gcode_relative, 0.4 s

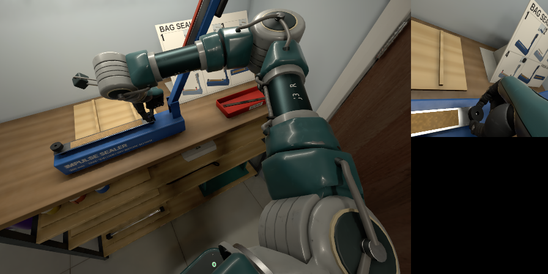R 549 -158 98, 0 1 -100, 72 -69 -1, 10, tips 14 30 124, 15 66 125, 6 44 63, -10 41 57, -22 41 52. Base. Camera 114 -51 471, 51 -40 -77, -62 -79 0

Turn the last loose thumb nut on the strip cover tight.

G91 G1 X0.0 Y-0.2 Z0.3 A-0.1 B-0.2 C1.1 S11.3
M100 (thumb) -2.3 -15.2 4.0
M100 (index) -1.8 14.5 4.0
M100 (middle) 0.0 -1.0 1.1
M100 (little) -0.3 0.0 1.2
